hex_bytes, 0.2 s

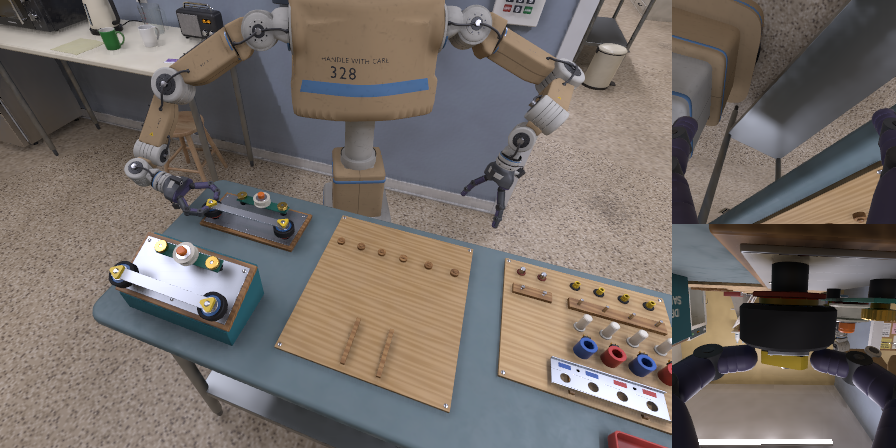R -347 701 772, 92 24 -31, 32 0 95, 35, tips 0 -26 130, 0 25 131. L 432 737 801, -24 97 -9, 37 0 -93, 126, tips 0 75 146, 0 -74 147. Base. Camera 1653, 0 71 70, 100 0 0

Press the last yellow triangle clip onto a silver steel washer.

80080080081B7FF809BA1800800800800800800800800800800800800000800800800800800800800800800
